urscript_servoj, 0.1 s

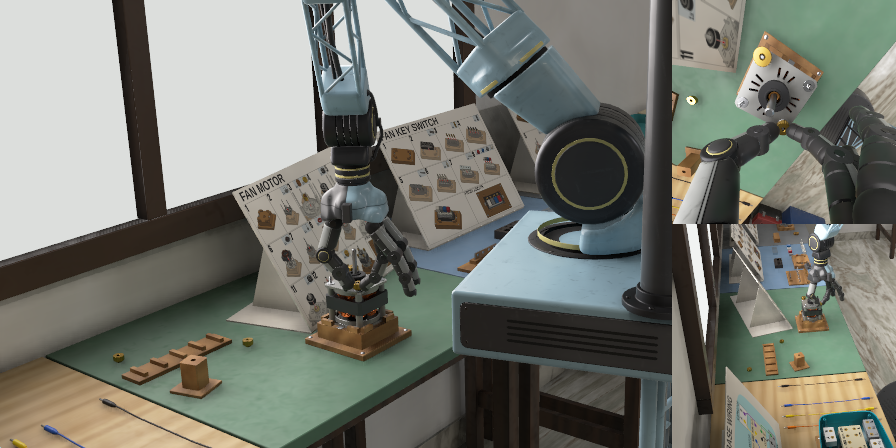R joints -9 39 -42 128 53 33 93, 504 -225 936, 0 1 -100, -98 -21 0, 7, tips 0 -18 175, 30 94 176, 0 12 178, -30 97 175. Torso joints 580. Base. Camera -184 1257 1524, 42 -86 -29, -90 -42 -6
servoj([-0.1498, 0.6821, -0.7416, 2.2331, 0.9187, 0.5779, 1.6243])
rq_move(243)
set_thumb([0.000, -0.018, 0.175])
set_index([0.030, 0.094, 0.176])
set_middle([0.000, 0.012, 0.178])
set_ring([-0.030, 0.097, 0.175])
set_torso([0.580])
set_base([0.000, 0.000, 0.0000])

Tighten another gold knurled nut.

servoj([-0.2023, 0.7233, -0.8103, 2.2289, 0.9920, 0.6127, 1.9113])
rq_move(255)
set_thumb([0.000, -0.010, 0.172])
set_middle([0.000, -0.003, 0.171])
set_ring([-0.030, 0.096, 0.176])
